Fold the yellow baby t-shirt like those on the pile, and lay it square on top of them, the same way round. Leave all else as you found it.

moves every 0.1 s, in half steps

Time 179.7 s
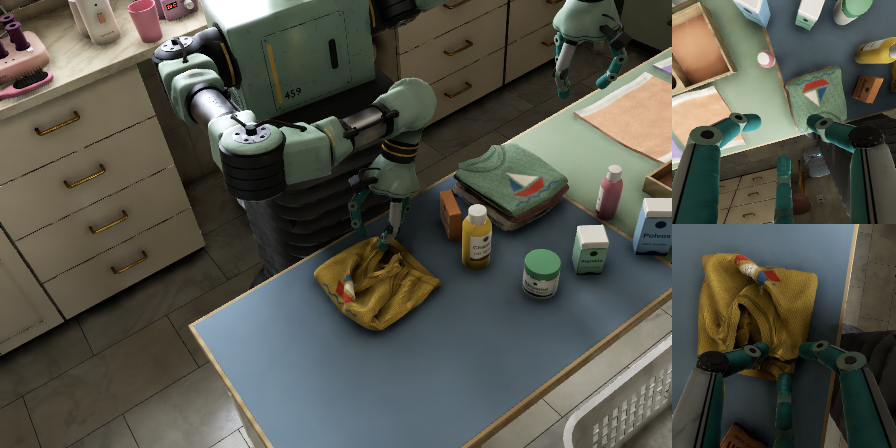C544 R494707454471591472474520594039t500472647i524514646m476514646e453642433 L581659485500600500430500428060t500538647i533481647m467481647e594616552

R505464503
R504460501501500497500
R504460499504502494500
R503464495507504489500
R500468494510506486500
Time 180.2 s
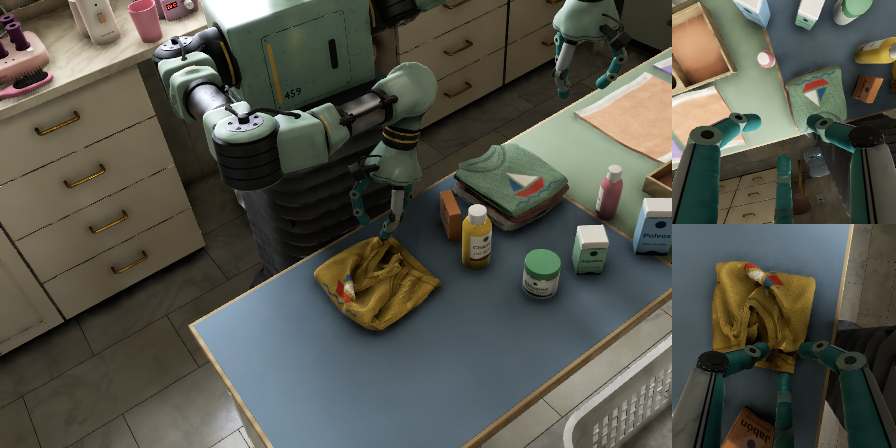C544 R495700454473593474475519595039t500472647i524514646m476514646e452638433 L581659485500600500430500428060t500538647i533481647m467481647e594616552

R499474490510508486500
R500478487512508485500
R503482484512508485500
R506484481512508485500
R508486478512506485500
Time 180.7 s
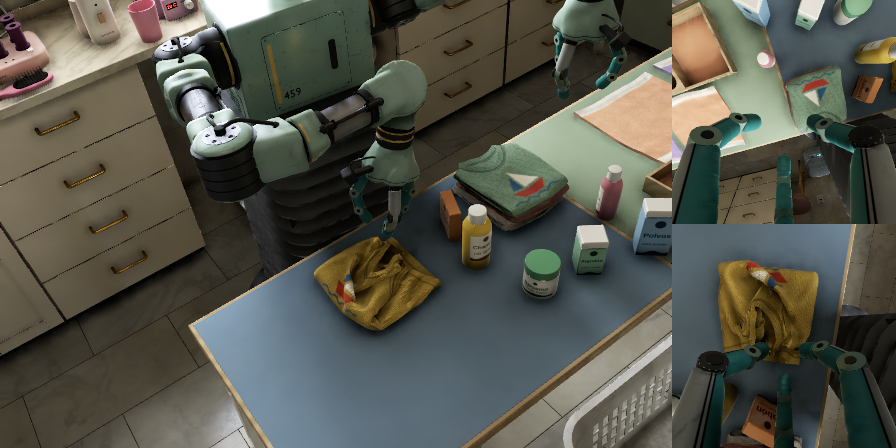C544 R497696451482597484482513598039t500472647i524514646m476514646e445639430 L581659485500600500430500428060t500538647i533481647m467481647e594616552

R508486474510508486500
R509486470510508486500
R509486465510508486500
R511488463512506485500
R511490463512506485500e471526489
